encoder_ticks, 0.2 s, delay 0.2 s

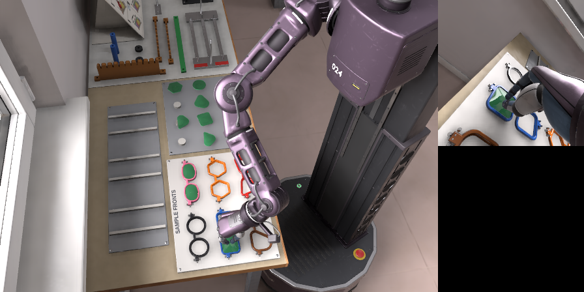R joints 64 -1 -118 74 34 -78 126, 472 56 22, 1 0 -100, 91 -42 1, 0, tips 12 33 103, 14 47 104, 5 37 57, -8 34 51, -18 34 46. Torso joints 784. Base. Camera 761 428 1119, -32 -48 -82, -83 55 1
2778,2036,706,2895,2432,1158,3486,0,12,33,103,14,47,104,5,37,57,-8,34,51,-18,34,46,784,0,0,2048

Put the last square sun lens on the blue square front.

2784,2041,710,2911,2435,1148,3487,3,12,28,105,12,51,106,5,37,61,-8,34,55,-18,34,48,784,0,0,2048
